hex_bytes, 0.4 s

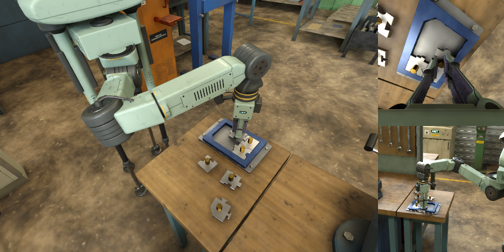R 132 479 429, 0 100 0, 24 0 97, 12. Base. Camera 523, -5 72 69, 100 7 0

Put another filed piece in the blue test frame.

7ED802835800800800F22800800800
